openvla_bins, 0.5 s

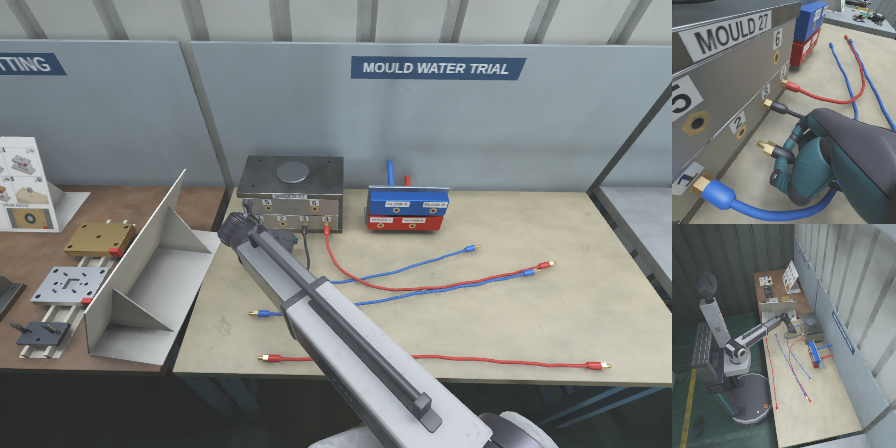R -173 60 1005, -21 25 95, 98 9 19, 0, tips 18 35 106, 19 60 103, 7 32 71, -8 28 65, -17 31 57. Base. Camera 822, 0 -66 -75

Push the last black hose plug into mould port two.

131 124 134 132 141 137 0 128 128 128 128 128 128 128 128 128 128 128 128 128 128 128 128 128 128
